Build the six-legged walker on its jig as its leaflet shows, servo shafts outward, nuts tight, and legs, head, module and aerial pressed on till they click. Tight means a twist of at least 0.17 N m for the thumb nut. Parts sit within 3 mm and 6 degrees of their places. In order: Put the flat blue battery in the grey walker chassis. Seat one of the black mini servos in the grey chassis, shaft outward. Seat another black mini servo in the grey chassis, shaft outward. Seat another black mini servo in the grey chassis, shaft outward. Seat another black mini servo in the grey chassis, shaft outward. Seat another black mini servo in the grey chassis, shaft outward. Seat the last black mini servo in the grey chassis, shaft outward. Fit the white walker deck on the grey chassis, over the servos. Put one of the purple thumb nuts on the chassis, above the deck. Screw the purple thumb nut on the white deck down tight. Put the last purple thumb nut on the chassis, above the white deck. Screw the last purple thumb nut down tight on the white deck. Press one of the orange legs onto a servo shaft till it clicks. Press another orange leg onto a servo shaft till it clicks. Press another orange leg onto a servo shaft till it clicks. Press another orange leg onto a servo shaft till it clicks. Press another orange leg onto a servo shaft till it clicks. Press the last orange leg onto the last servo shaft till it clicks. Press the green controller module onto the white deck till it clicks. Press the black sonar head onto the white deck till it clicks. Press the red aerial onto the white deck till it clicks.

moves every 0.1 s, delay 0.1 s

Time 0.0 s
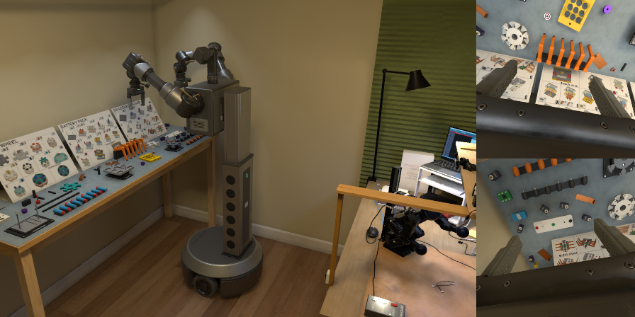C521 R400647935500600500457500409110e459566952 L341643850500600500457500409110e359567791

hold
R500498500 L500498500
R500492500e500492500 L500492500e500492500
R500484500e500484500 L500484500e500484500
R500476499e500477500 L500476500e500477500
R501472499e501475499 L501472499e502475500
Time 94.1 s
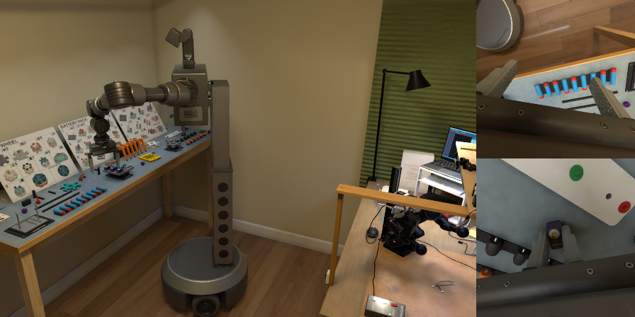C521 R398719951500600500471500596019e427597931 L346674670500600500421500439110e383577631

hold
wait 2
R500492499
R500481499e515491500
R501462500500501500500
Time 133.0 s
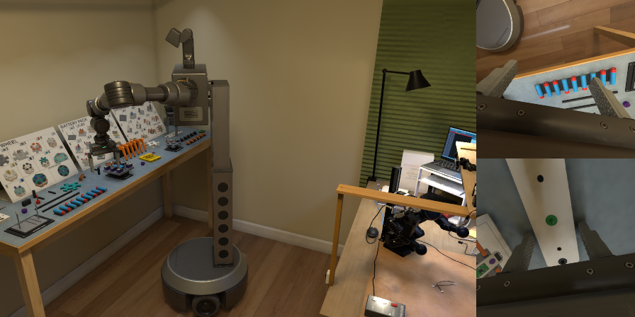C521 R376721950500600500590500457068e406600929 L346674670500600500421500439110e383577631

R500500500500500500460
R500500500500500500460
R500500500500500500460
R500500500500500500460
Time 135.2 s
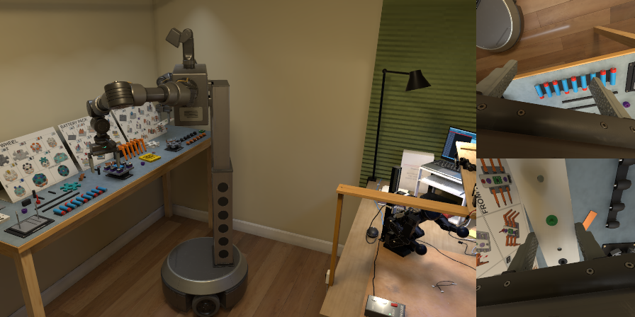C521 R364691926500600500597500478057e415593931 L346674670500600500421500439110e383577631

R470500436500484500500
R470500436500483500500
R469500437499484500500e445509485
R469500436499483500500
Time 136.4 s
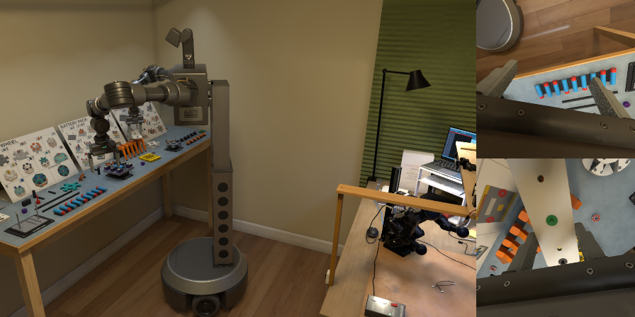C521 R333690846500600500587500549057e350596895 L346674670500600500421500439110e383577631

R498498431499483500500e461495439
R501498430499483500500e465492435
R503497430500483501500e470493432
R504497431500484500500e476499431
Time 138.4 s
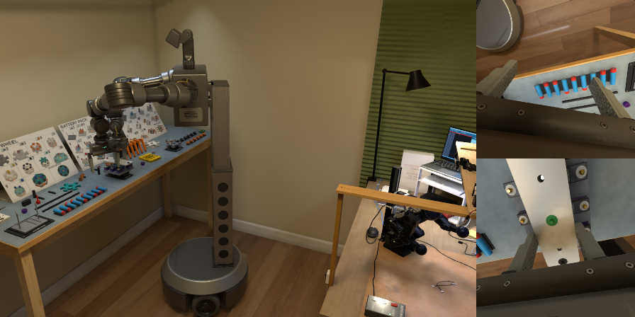C521 R336699757500600500543500590057e333604812 L346674670500600500421500439110e383578631

R500505502
R500504500500500501500
R500506500
R500505499
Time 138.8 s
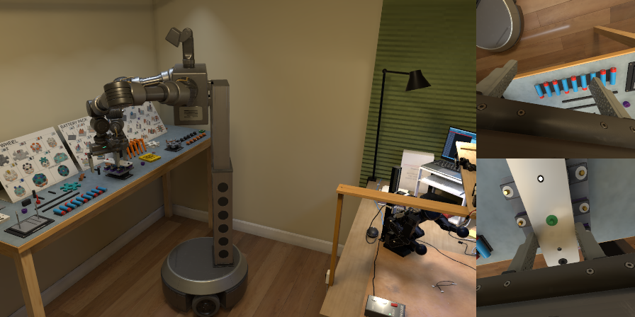C521 R336701758500600500543500590057e334604812 L346674670500600500421500439110e383577631

R500505500
R500505500
R500505501
R500505500
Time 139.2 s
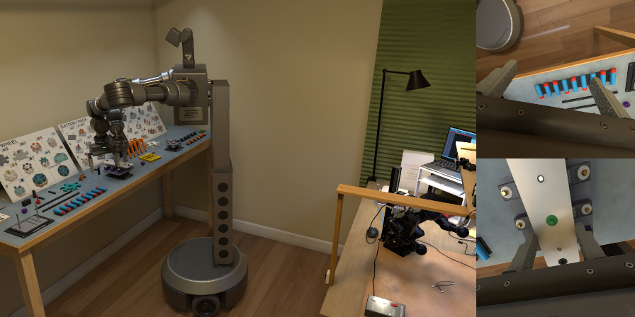C521 R336704758500600500543500590057e334606811 L346674670500600500421500439110e383577631

R500503500
hold
hold
hold
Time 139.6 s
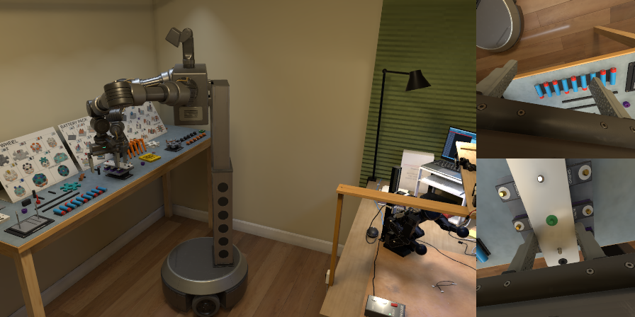C521 R336705758500600500543500590057e334607811 L346674670500600500421500439110e383577631

R500501500500500500511
hold
hold
hold
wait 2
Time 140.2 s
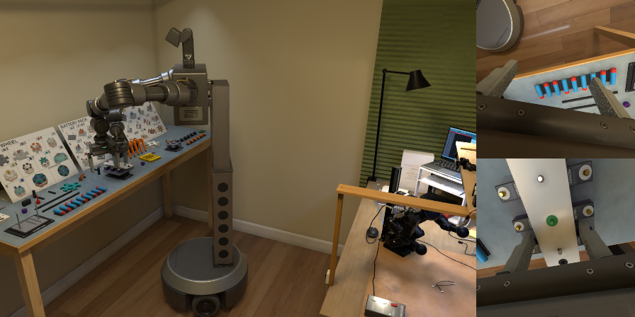C521 R336705758500600500543500590068e334607811 L346674670500600500421500439110e383577631

R500499501
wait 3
R500492500
R501483501500499500500
R502467505500494500500
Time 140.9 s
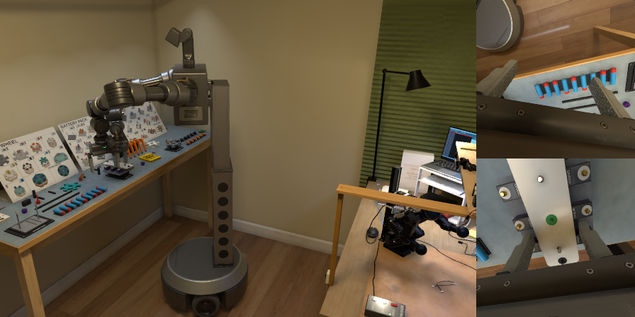C521 R336703758500600500543500590068e334606811 L346674670500600500421500439110e383577631

R506459513500487500500
R512464528500472500500
R520479542500459499500
R522493549500451499500e493482539
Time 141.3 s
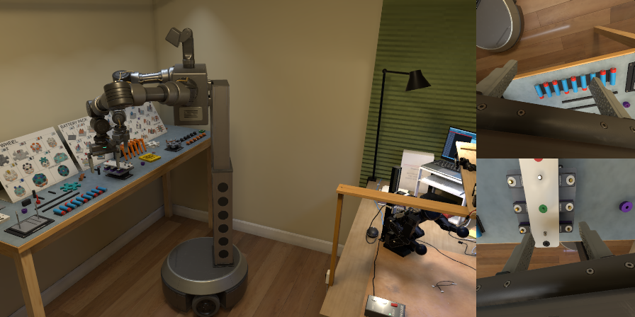C521 R339689765499600500516500599068e331595818 L346674670500600500421500439110e383577631

R520501547500449500500
R520505545501448500500
R520507543501449499500
R520512544501448499500
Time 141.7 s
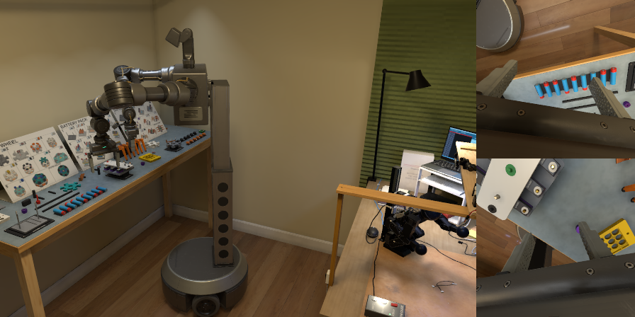C521 R349690786499600500440500580068e330590835 L346674670500600500421500439110e383577631

R519519542500450499500
R516532535500455500500e502522523
R510540523500465500500e503530513
R505537511500479500500
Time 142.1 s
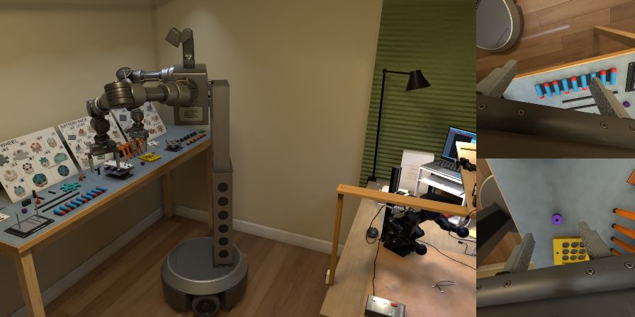C521 R354699800500600500406500535068e330595844 L346674670500600500421500439110e383577631

R502525503500492500500
R500512500
hold
R500500500
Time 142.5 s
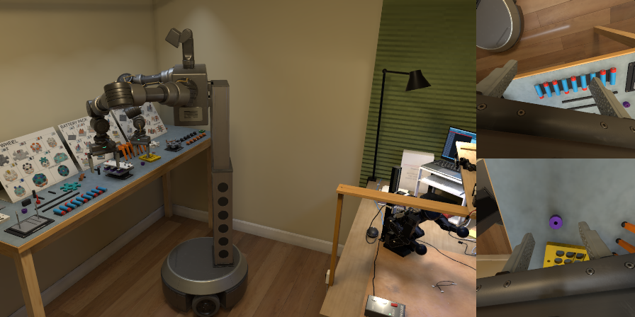C521 R355708801500600500403500523068e331604846 L346674670500600500421500439110e383577631

hold
R500501500500500500466
R500503500
R500506500
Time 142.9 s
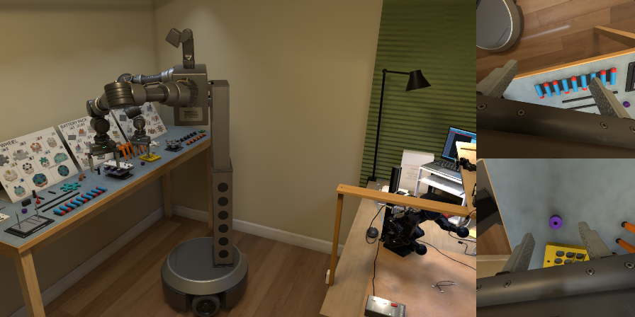C521 R355708801500600500403500523068e331605846 L346674670500600500421500439110e383577631

R500512500
R500517500
R500520500
R500519500
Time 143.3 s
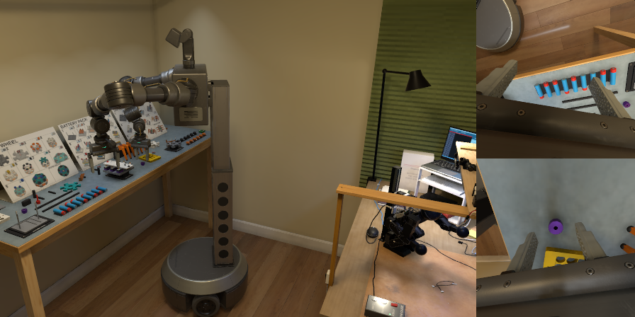C521 R355714801500600500403500523051e332609846 L346674670500600500421500439110e383577631

R500515500
R500510501
hold
hold
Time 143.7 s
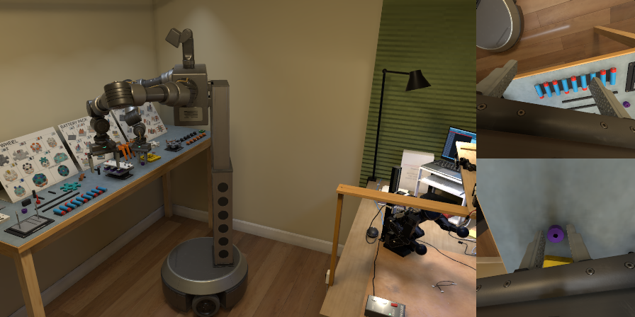C521 R355719801500600500403500523034e333614846 L346674670500600500421500439110e383577631

R500500499
hold
R500500500500500500466
hold
hold
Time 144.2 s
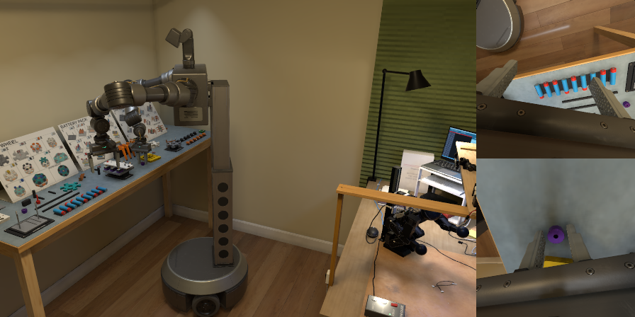C521 R355720801500600500403500523034e333614846 L346674670500600500421500439110e383577631

hold
hold
hold
R500492500
R500481500
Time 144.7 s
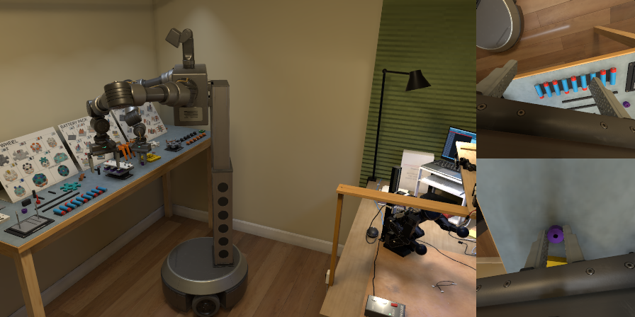C521 R355719801500600500403500523023e333613846 L346674670500600500421500439110e383577631

R500463500500497500500
R500449499500491500500e493455497
R498443491500476500500
R495444481501460500500
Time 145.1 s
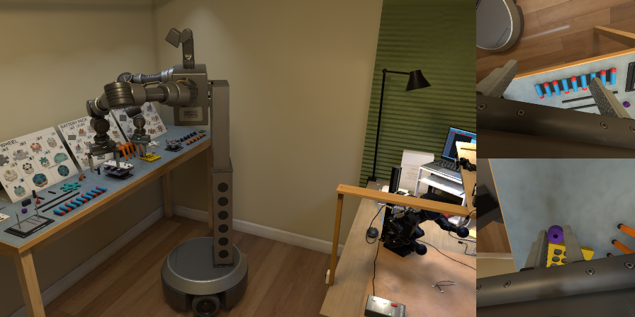C521 R355700800499600499400499508023e330597845 L346674670500600500421500439110e383577631

R492460468501450499500
R488475456501447499500
R486488450500445500500e502483454
R485494448500445500500
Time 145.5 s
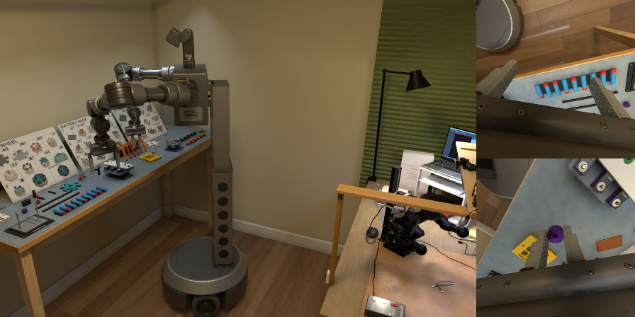C521 R350688784500600500421500439023e330585831 L346674670500600500421500439110e383577631

R485498446500446500500
R484500443499448500500
R485510446499458500500
R487521454499470500500
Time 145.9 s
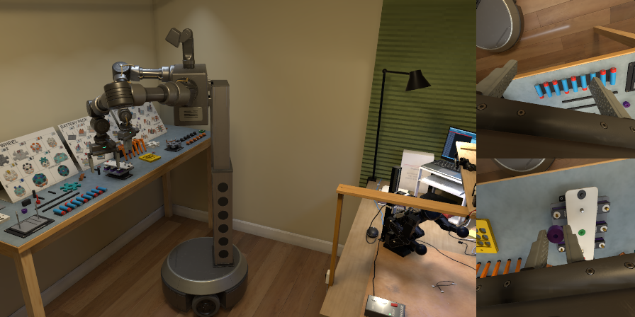C521 R345688765500600500473500404023e332583816 L346674670500600500421500439110e383577631

R492525472500484501500
R496522490499494501500
R499513500
R500505502
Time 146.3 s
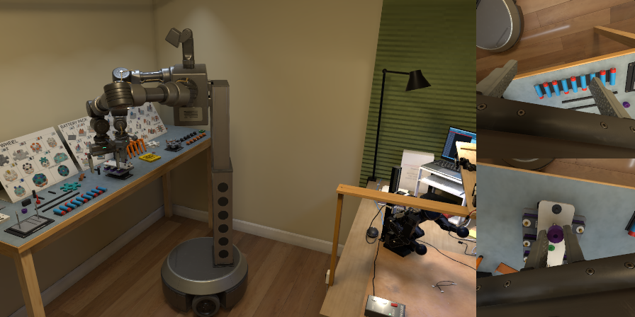C521 R342697754500600500493500400023e336590803 L346674670500600500421500439110e383577631

hold
hold
hold
R501500500
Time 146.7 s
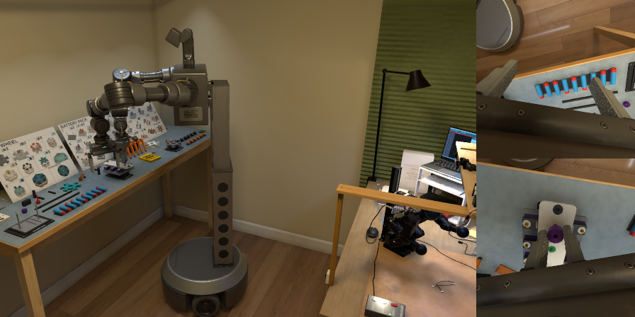C521 R342698755500600500493500400023e335591803 L346674670500600500421500439110e383577631

R501501501
R501502501
R500503501
R500504500501500500500
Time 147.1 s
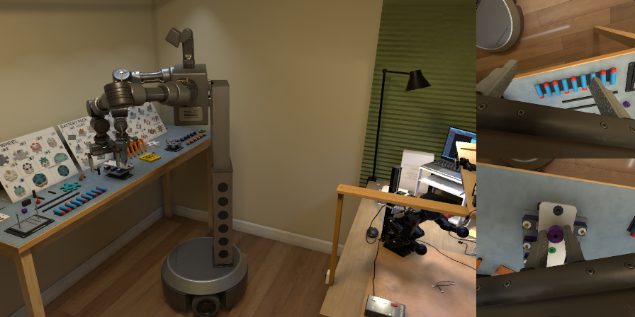C521 R342698755500600500493500400023e335591803 L346674670500600500421500439110e383577631

R500505500
R501506500
R500506500
hold
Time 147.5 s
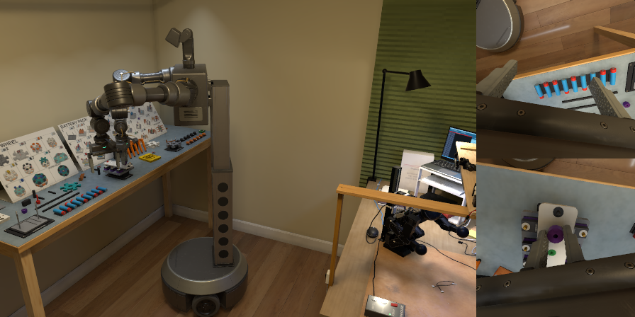C521 R342700755500600501493501400023e336592802 L346674670500600500421500439110e383577631

R500501500
R500500500
hold
hold
